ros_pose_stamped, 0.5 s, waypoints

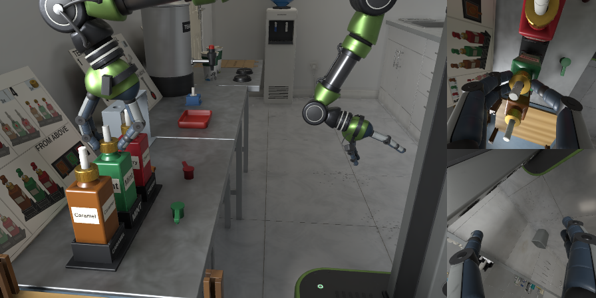R 17 -205 734, -65 -15 -75, 69 -52 -50, 126, tips 0 -75 146, 12 74 147, -12 74 147. L 638 273 956, 18 1 -98, -98 -12 -18, 27, tips 0 22 144, 12 -22 146, -12 -22 146. Base. Camera 349 871 1217, 12 -91 -41, -99 -12 -2
right_pose: {position: {x: 0.0170, y: -0.2055, z: 0.7342}, orientation: {x: -0.802, y: -0.479, z: 0.339, w: 0.110}}
right_gripper: {position: 0.1261}
right_thumb: {thumb_x: 0.0000, thumb_y: -0.0749, thumb_z: 0.1456}
right_index: {index_x: 0.0115, index_y: 0.0737, index_z: 0.1467}
right_middle: {middle_x: -0.0115, middle_y: 0.0737, middle_z: 0.1467}
left_pose: {position: {x: 0.6380, y: 0.2731, z: 0.9559}, orientation: {x: -0.744, y: 0.662, z: -0.064, w: 0.066}}
left_gripper: {position: 0.0265}
left_thumb: {thumb_x: 0.0000, thumb_y: 0.0219, thumb_z: 0.1441}
left_index: {index_x: 0.0115, index_y: -0.0220, index_z: 0.1463}
left_middle: {middle_x: -0.0115, middle_y: -0.0216, middle_z: 0.1464}
base: {forward: 0.0000, left: 0.0000, turn_left: 0.000}

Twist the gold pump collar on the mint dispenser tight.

right_pose: {position: {x: 0.0168, y: -0.2053, z: 0.7342}, orientation: {x: -0.802, y: -0.479, z: 0.339, w: 0.109}}
right_index: {index_x: 0.0115, index_y: 0.0736, index_z: 0.1468}
right_middle: {middle_x: -0.0115, middle_y: 0.0736, middle_z: 0.1468}
left_pose: {position: {x: 0.6387, y: 0.2755, z: 0.9563}, orientation: {x: -0.197, y: 0.977, z: -0.085, w: 0.018}}
left_gripper: {position: 0.0116}
left_thumb: {thumb_x: 0.0000, thumb_y: 0.0015, thumb_z: 0.1356}
left_index: {index_x: 0.0115, index_y: -0.0029, index_z: 0.1393}
left_middle: {middle_x: -0.0115, middle_y: -0.0046, middle_z: 0.1404}
